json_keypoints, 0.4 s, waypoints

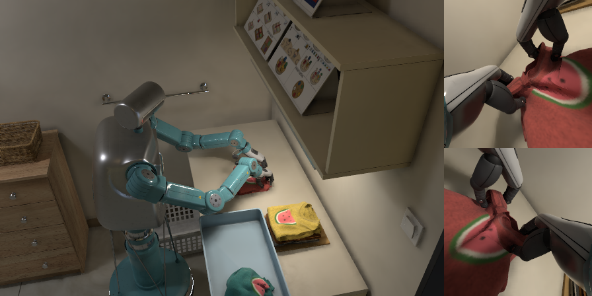R 637 2 18, 1 1 -100, 94 34 1, 3, tips 16 41 122, 21 58 124, 4 60 124. L 635 118 20, 2 -1 -100, -96 27 -2, 7, tips 16 -40 121, 21 -60 123, 4 -64 124. Base. Camera 177 -1434 1378, 14 79 -60, 98 -20 -3
{"right": {"points": [635.3, 1.1, 138.3, 625.7, -2.3, 18.2, 647.6, 5.7, 18.5], "thumb": [16.1, 40.5, 122.0], "index": [21.2, 57.7, 124.1], "middle": [4.0, 59.9, 123.7]}, "left": {"points": [632.8, 119.3, 140.2, 621.5, 121.6, 19.9, 647.8, 114.2, 20.4], "thumb": [16.5, -39.8, 121.1], "index": [21.1, -60.2, 123.2], "middle": [4.1, -64.0, 123.6]}, "base": [0.0, 0.0, 0.000]}

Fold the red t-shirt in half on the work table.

{"right": {"points": [636.6, 1.3, 135.9, 628.3, -1.5, 15.8, 647.0, 5.4, 16.0], "thumb": [17.0, 50.2, 118.3], "index": [20.7, 50.3, 121.3], "middle": [4.1, 58.2, 123.1]}, "left": {"points": [635.8, 117.7, 136.2, 627.9, 120.6, 16.1, 647.0, 114.9, 16.4], "thumb": [17.2, -49.4, 118.6], "index": [20.1, -52.3, 121.7], "middle": [4.0, -57.6, 122.7]}, "base": [-0.2, 0.0, 0.000]}
